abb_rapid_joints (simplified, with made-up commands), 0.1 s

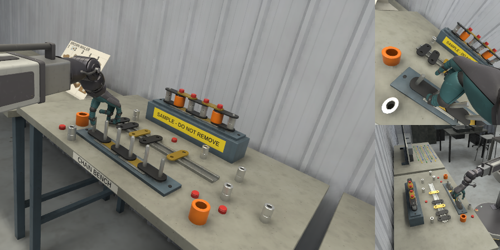R joints -25 92 71 -7 -55 21, 652 290 937, -1 11 -99, 99 14 1, 29, tips 15 11 123, 21 81 123, 6 28 74, -12 82 120, -28 85 105. Torso joints 617. Base. Camera 170 -496 1311, 73 59 -35, 68 -71 21
MoveAbsJ [-25.4,91.7,71.1,-6.8,-54.6,21.3], v10, fine, tool0;
g_MoveTo 28.6;
Set_thumb [15.3,11.4,122.5];
Set_index [21.0,81.5,123.2];
Set_middle [5.5,28.5,74.3];
Set_ring [-12.4,82.1,119.5];
Set_little [-28.0,85.4,105.5];
Set_torso [617.4];
Set_base [0.0,0.0,0.0];

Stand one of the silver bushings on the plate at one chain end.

MoveAbsJ [-25.4,92.5,72.9,-6.7,-55.4,21.1], v80, fine, tool0;
g_MoveTo 29.0;
Set_thumb [15.2,11.3,122.5];
Set_index [21.2,82.1,123.5];
Set_middle [5.5,28.5,74.1];
Set_ring [-12.6,82.1,119.8];
Set_little [-27.9,86.1,105.5];
Set_base [-0.1,0.1,0.0];
